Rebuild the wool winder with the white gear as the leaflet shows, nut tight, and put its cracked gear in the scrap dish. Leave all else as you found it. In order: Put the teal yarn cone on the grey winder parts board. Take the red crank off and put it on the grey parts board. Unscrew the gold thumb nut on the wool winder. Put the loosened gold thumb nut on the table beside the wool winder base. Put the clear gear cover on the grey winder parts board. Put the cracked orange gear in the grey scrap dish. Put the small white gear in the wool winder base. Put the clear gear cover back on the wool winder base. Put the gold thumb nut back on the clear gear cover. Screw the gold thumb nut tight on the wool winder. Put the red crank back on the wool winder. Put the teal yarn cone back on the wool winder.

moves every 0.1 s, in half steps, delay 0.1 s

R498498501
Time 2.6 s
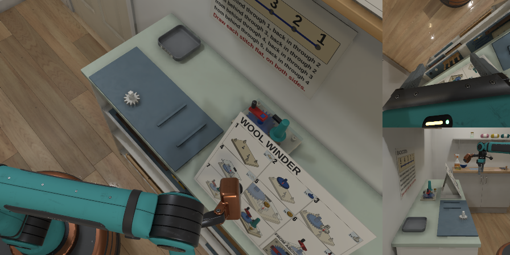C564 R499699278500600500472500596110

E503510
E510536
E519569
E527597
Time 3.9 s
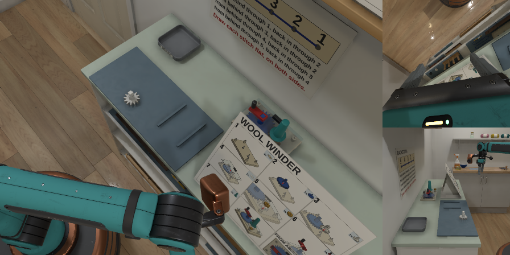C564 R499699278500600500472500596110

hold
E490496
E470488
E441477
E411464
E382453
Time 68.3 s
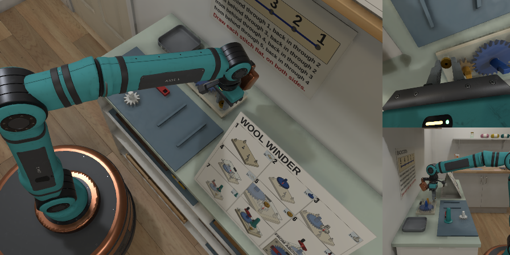C564 R535739393500600500426500568025

R499498499500370500500
R499498498500374500500
R497498499500410500500
hold
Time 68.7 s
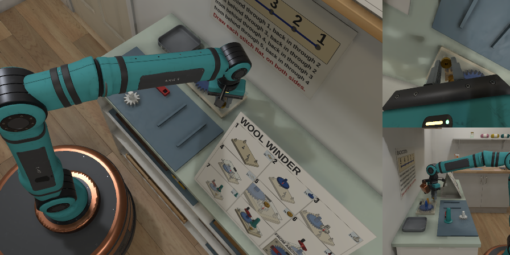C564 R536739393500600500400500499025

R498498500500488500500
hold
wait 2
R498494500
R498490500
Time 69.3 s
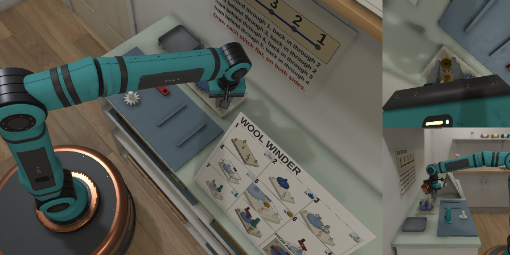C564 R536739393500600500400500494025

R498488500
R498486500
hold
hold
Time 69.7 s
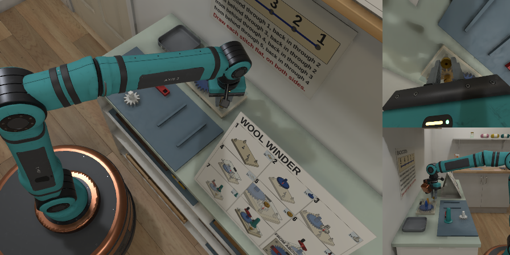C564 R535738393500600500400500494025

hold
R502478498
R506460498502504500500
R516458497502534500500
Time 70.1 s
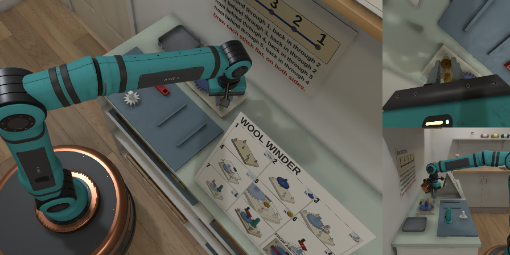C564 R536735393500600500400500494025

R524476495500568500500
R538496496500596500500
R544508497500608500500
R546514495500614500500
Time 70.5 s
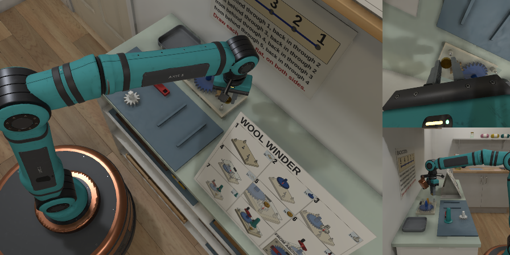C564 R541732393500600500407500536025

R547516495500616500500
R548516494500618500500
R548518495499616499500
R546528494498608499500
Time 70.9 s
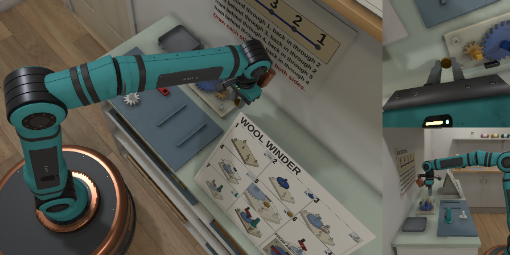C564 R550735392499600500455499589025

R540538496498594499500
R525552497500562500500
R510558499
R500550500
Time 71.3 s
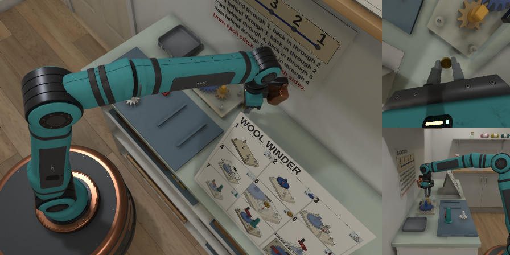C564 R557743392499600500506500600025

R498536500
hold
hold
hold
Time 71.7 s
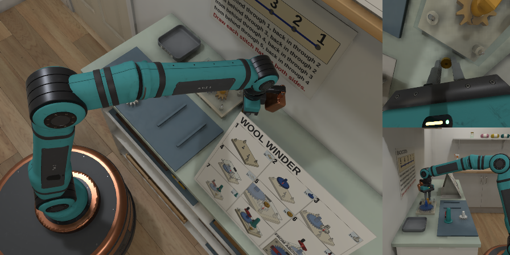C564 R557749392500600500507500600025

R498500500500500500515
hold
R498498498
R498496498
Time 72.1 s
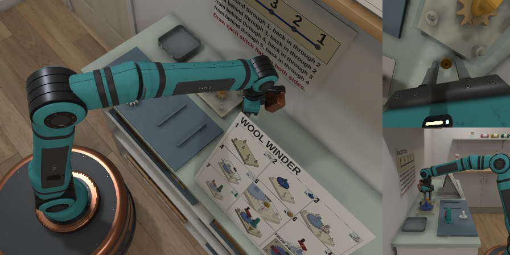C564 R557750392500600500507500600040

hold
hold
R498478500
R498458500500500500490
R498440500
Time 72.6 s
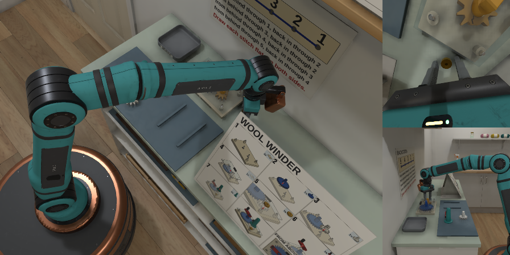C564 R557748392500600500507500600040

R494436506500504500500
R478434534500524500500
R461438567500548500500
R446446597500566498500
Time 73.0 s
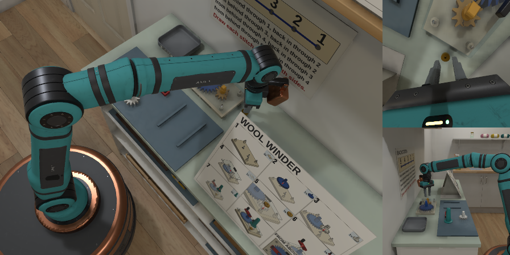C564 R555737395500600500515500599030

R439458610500574500500
R436474615500578500500
R439492612500576500500
R451512584500558500500
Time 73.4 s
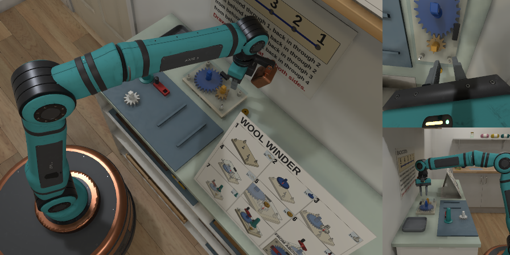C564 R544730415500600500558500582030

R469526551501536502500
R486524520501516501500
hold
hold
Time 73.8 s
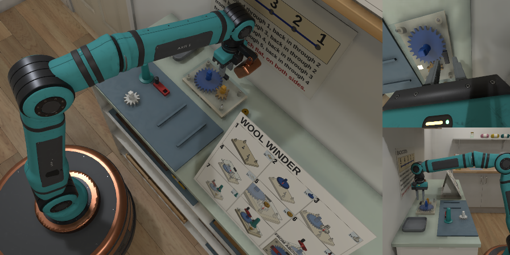C564 R539734424500600499574501567030

hold
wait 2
R500510497
R500522497500502500500
R500532497
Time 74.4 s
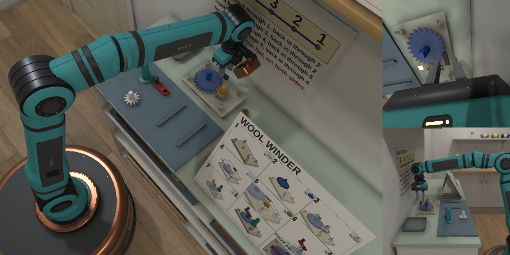C564 R539735424500600500574500567030

R499530499
R499520499
hold
hold
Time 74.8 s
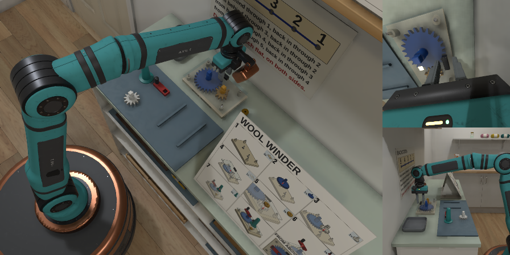C564 R539740424500600499575501566030

R500496497501500499470
hold
hold
R499498499
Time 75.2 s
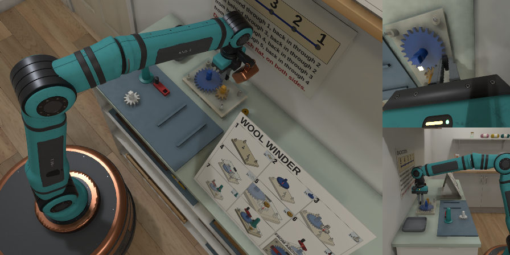C564 R539740424500600500575500566012

hold
hold
R499480499
R497460497
R497438497
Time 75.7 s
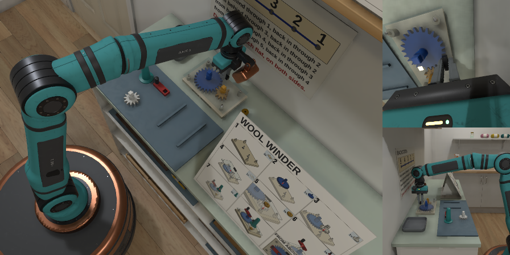C564 R539738424500600500575500566012

R498430496
R495428493
R486434482
R465458455
